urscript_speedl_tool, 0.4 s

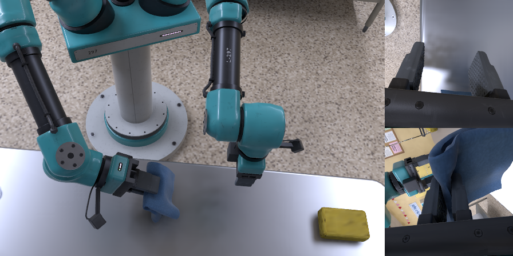R -37 785 330, 92 38 -10, -38 92 4, 11. L 172 803 387, 0 100 0, -6 0 -100, 59. Camera 1795, 6 85 52, 100 -7 0

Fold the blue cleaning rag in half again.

speedl(in_tool([0.010, 0.046, -0.041, 0.18, -0.01, -0.01]), a=5) # right
rq_move(233) # right
speedl(in_tool([0.000, 0.000, 0.000, 0.00, 0.00, 0.00]), a=5) # left
rq_move(96) # left
